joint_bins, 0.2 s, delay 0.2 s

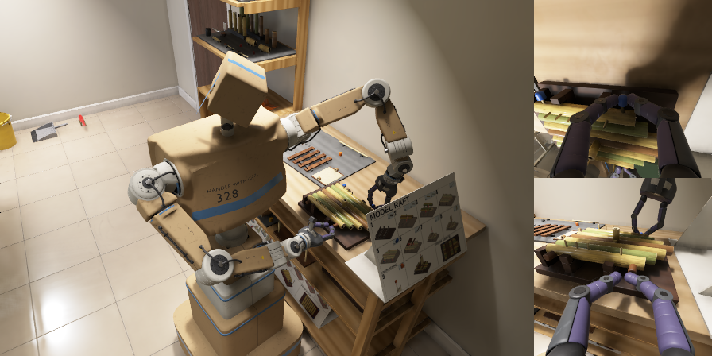R joints 53 -9 -97 73 -9 6 140, 244 276 54, -14 96 -24, 99 14 0, 3, tips 0 -10 146, 0 10 147. L joints -39 134 -5 103 -40 32 -58, 273 503 58, -22 -8 -97, 97 -8 -22, 9, tips 0 13 146, 0 -13 146. Torso joints 458. Base. Camera 864 -504 1010, -63 49 -60, 62 79 1

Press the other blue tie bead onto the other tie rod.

128 128 128 128 128 128 128 6 128 128 128 128 128 128 129 128 129 130 128 127 129 0 128 128 128 128 128 128 128 128 128 128
